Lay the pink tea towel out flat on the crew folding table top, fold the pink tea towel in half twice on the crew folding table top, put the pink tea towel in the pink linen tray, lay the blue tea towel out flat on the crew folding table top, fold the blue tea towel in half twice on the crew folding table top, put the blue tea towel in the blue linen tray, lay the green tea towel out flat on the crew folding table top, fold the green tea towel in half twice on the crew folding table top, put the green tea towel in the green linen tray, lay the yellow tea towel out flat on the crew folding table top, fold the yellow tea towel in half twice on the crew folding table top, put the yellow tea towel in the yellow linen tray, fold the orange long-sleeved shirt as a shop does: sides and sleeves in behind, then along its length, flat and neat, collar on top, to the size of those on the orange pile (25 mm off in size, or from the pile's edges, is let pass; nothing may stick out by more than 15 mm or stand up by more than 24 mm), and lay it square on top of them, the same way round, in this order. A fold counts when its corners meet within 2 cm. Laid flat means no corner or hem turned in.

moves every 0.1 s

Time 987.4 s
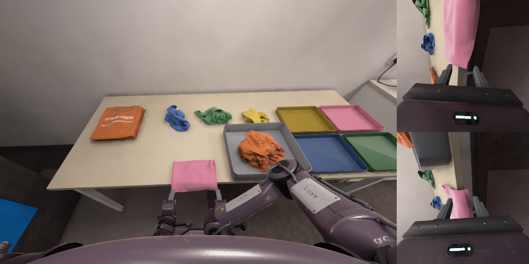C550 R522681305499553585500585447050e564600293 L468680304500553585500585447050e400613237 E500550

hold
R498503499 L499504499
R499509499e505506501 L499510499e506512500
R499516499e507514501 L499516499e506520500
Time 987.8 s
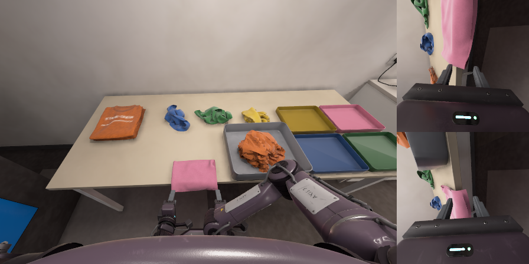C550 R522681305499553585500585447050e563599293 L468681304500553585500585447050e400612237 E500550

R499518499e507516502 L499519500e505523500
R499514500e506511502 L499515500e505518500
Re505503502
L499502499
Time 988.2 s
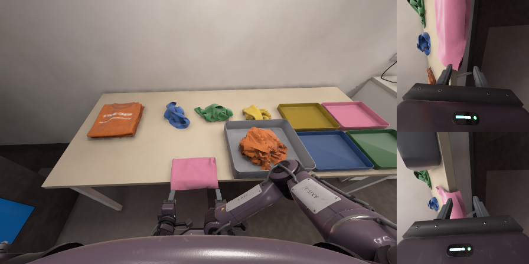C550 R522681305499553585500585447050e564600293 L468680304500553585500585447050e400613237 E500550

hold
hold
hold
R499501501500501500507 L499501499500500500506
R499501503500501500520e500491508 L499501500500500500519e506504495
